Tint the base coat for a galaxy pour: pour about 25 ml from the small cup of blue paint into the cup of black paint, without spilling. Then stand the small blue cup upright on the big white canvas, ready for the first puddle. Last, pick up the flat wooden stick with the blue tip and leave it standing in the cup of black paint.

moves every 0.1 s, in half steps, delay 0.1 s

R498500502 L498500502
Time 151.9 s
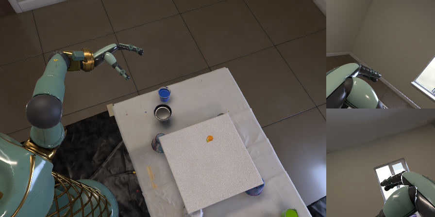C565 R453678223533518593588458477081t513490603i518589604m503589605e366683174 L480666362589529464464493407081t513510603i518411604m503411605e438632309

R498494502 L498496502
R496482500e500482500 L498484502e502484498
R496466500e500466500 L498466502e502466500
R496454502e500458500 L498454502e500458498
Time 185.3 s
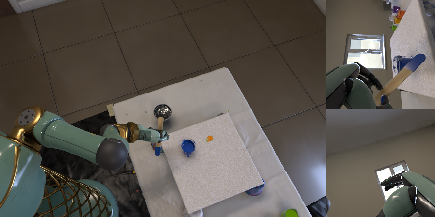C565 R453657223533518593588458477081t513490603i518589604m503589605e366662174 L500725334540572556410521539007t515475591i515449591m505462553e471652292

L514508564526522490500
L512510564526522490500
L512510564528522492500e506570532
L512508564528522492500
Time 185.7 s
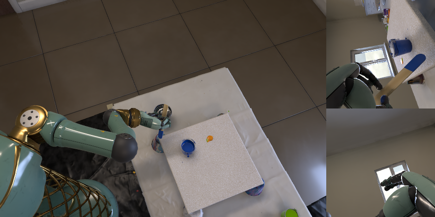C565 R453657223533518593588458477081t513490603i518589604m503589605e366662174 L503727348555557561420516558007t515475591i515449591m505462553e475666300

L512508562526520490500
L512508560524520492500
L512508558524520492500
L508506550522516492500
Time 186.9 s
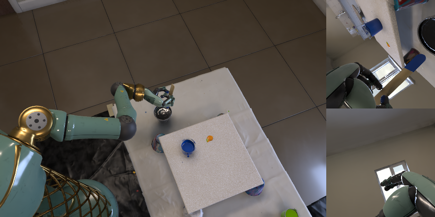C565 R453656223533518593588458477081t513490603i518589604m503589605e366662174 L509729371577529557441500580007t515475591i515449591m505462553e472688321

hold
Lt499493497
L496500498
hold
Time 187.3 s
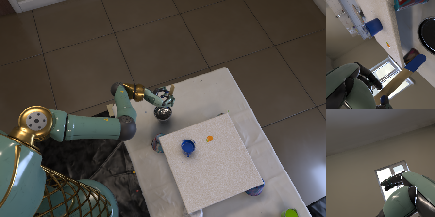C565 R453656223533518593588458477081t513490603i518589604m503589605e366662174 L509729371577529557440500580007t514475591i515449591m505462553e472688321

hold
hold
L498502500496500502500
L498506500494500504500
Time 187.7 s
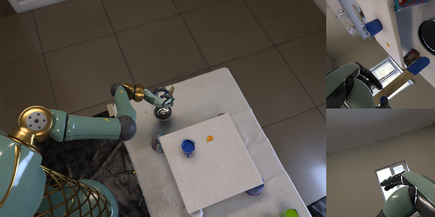C565 R453656223533518593588458477081t513490603i518589604m503589605e366662174 L509729371577531557440500580007t513475591i515449591m505462553e472688321

L500510500492500504500
L500516500490498506500
L500528500488498508500
L498536500488500508500
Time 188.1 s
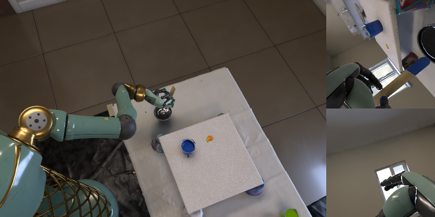C565 R453656223533518593588458477081t513490603i518589604m503589605e366662174 L510733371575537555440503580007t513475591i515449591m505462553e472688321

L498540502490500508500
L498542502494500508500
L498544500496500508500
L498542500494500508500
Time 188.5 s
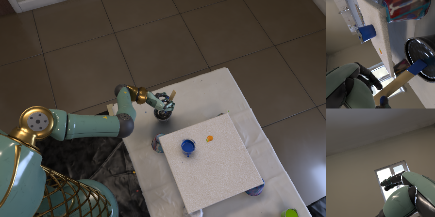C565 R453656223533518593588458477081t513490603i518589604m503589605e366662174 L510742371572545552440505580007t513475591i515449591m505462553e470691324

L498538500494500506500
L498536498496500506500
L498528498496500506500
L496522500496500506500
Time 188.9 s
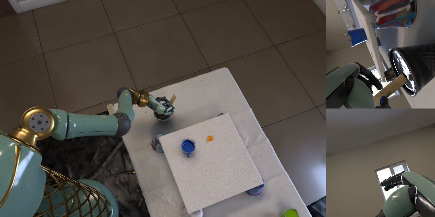C565 R453656223533518593588458477081t513490603i518589604m503589605e366662174 L510751371570550551439505579007t513475591i515449591m505462553e467695326

L496516500
L498510500498500502500
Lt502492497
hold
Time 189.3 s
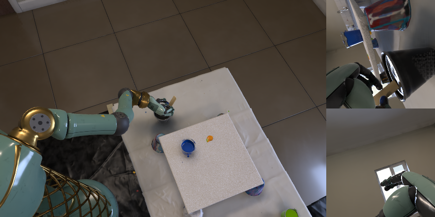C565 R453656223533518593588458477081t513490603i518589604m503589605e366662174 L510755371569553549439505579007t513475591i515449591m505462553e465697328

hold
Lt501495498i501504498
Lt499499500i500501500
Lt499501500i500499500
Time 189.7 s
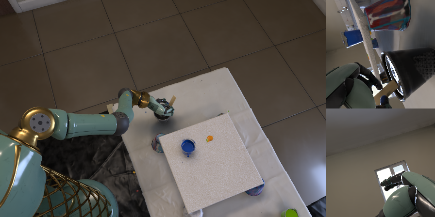C565 R453656223533518593588458477081t513490603i518589604m503589605e366662174 L510755371569553549439505579007t514475591i515449591m505462553e465697328

Lt499503500i500497500
Lt499504500i499496500
Lt499510501i498489500m500501504
Lt499514501i498484500m500500505
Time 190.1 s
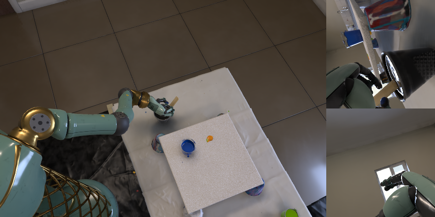C565 R453656223533518593588458477081t513490603i518589604m503589605e366662174 L510755371569553549439505579011t513478591i515446591m505462553e465697328

Lt498511500m500500505
Lt499507500m500500505
Lt500503499m500500504
Lm500501504
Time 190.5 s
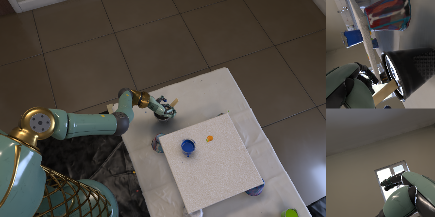C565 R453656223533518593588458477081t513490603i518589604m503589605e366662174 L510755371569553549439505579031t512490592i513431591m505463559e465697328

hold
hold
hold
hold
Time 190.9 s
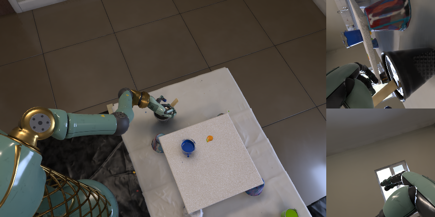C565 R453656223533518593588458477081t513490603i518589604m503589605e366662174 L510755371569553549439505579031t512491591i513431591m505464562e465697328

hold
L494498498
L486492492
L478486486
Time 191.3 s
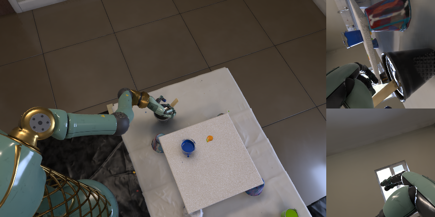C565 R453656223533518593588458477081t513490603i518589604m503589605e366662174 L509754370569553549439505579031t512491591i513431591m505464562e465697328

L472478480
L468468476
L468456476500500500500
L468448478
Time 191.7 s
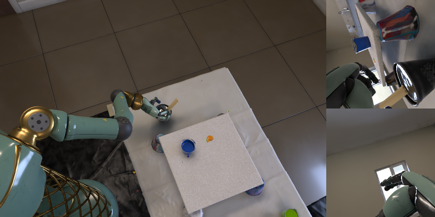C565 R453656223533518593588458477081t513490603i518589604m503589605e366662174 L503748366569553550439505579031t512491591i513431591m505464562e468694323

L470446480
L474450484
L480458488
L484466490
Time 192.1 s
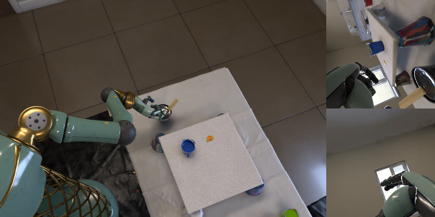C565 R453656223533518593588458477081t513490603i518589604m503589605e366662174 L497737362568553550439504579031t512491591i513431591m505464562e472689317

L488476492
L492486496
hold
hold
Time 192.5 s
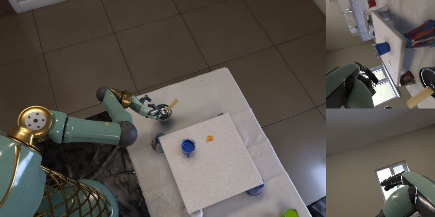C565 R453656223533518593588458477081t513490603i518589604m503589605e366662174 L495732360569553550439505579031t512491591i513431591m505464562e473686316

hold
hold
hold
hold
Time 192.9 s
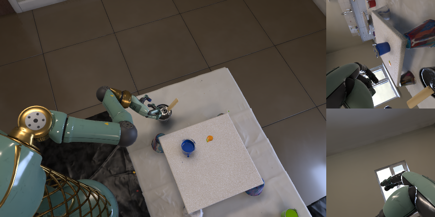C565 R453656223533518593588458477081t513490603i518589604m503589605e366662174 L495732360569553550439505579031t512491591i513431591m505464562e473686316

hold
hold
hold
hold
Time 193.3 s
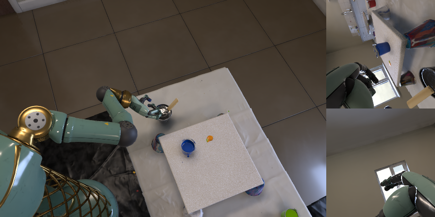C565 R453656223533518593588458477081t513490603i518589604m503589605e366662174 L495732360569553550439505579031t512491591i513431591m505464562e473686316

hold
hold
hold
hold
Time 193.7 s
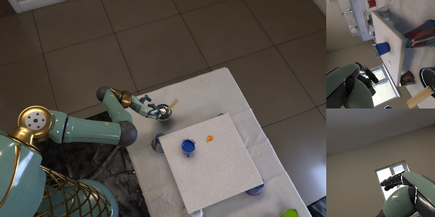C565 R453656223533518593588458477081t513490603i518589604m503589605e366662174 L495732360569553550439505579031t512491591i513431591m505464562e473686316

hold
hold
hold
hold
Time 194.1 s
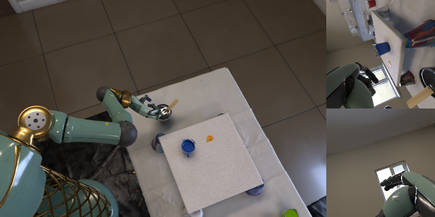C565 R453656223533518593588458477081t513490603i518589604m503589605e366662174 L495732360569553550439505579031t512491591i513431591m505464562e473686316

hold
hold
hold
hold
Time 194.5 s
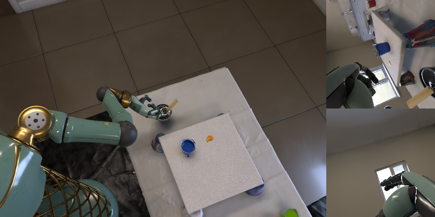C565 R453656223533518593588458477081t513490603i518589604m503589605e366662174 L495732360569553550439505579031t512491591i513431591m505464562e473686316

hold
hold
hold
hold
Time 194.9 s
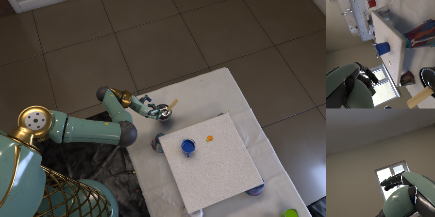C565 R453656223533518593588458477081t513490603i518589604m503589605e366662174 L495732360569553550439505579031t512491591i513431591m505464562e473686316

hold
hold
hold
hold
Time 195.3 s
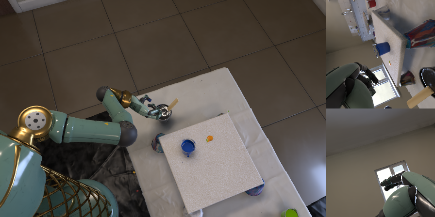C565 R453656223533518593588458477081t513490603i518589604m503589605e366662174 L495732360569553550439505579031t512491591i513431591m505464562e473686316

hold
hold
hold
hold
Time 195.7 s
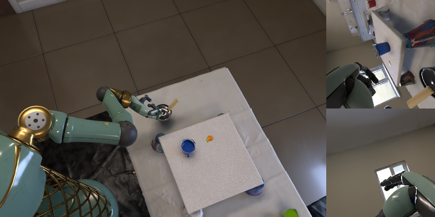C565 R453656223533518593588458477081t513490603i518589604m503589605e366662174 L495732360569553550439505579031t512491591i513431591m505464562e473686316

hold
hold
hold
hold
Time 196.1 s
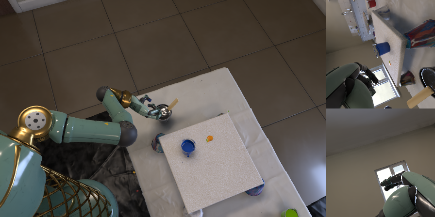C565 R453656223533518593588458477081t513490603i518589604m503589605e366662174 L495732360569553550439505579031t512491591i513431591m505464562e473686316

hold
hold
hold
hold
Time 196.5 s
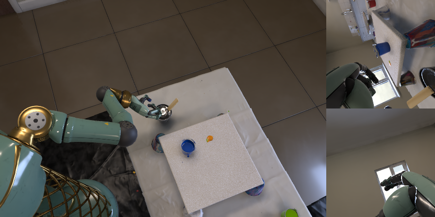C565 R453656223533518593588458477081t513490603i518589604m503589605e366662174 L495732360569553550439505579031t512491591i513431591m505464562e473686316

hold
hold
hold
hold
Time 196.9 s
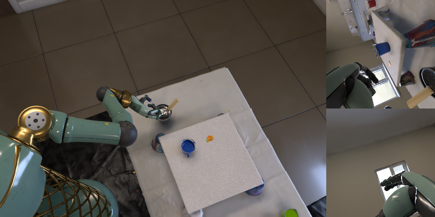C565 R453656223533518593588458477081t513490603i518589604m503589605e366662174 L495732360569553550439505579031t512491591i513431591m505464562e473686316

hold
hold
hold
hold
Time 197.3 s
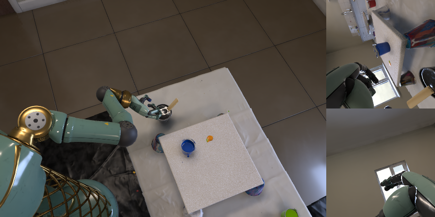C565 R453656223533518593588458477081t513490603i518589604m503589605e366662174 L495732360569553550439505579031t512491591i513431591m505464562e473686316

hold
hold
hold
hold
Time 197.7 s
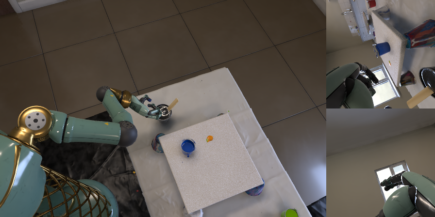C565 R453656223533518593588458477081t513490603i518589604m503589605e366662174 L495732360569553550439505579031t512491591i513431591m505464562e473686316

hold
hold
hold
hold
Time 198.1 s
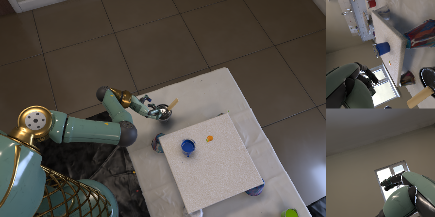C565 R453656223533518593588458477081t513490603i518589604m503589605e366662174 L495732360569553550439505579031t512491591i513431591m505464562e473686316

done
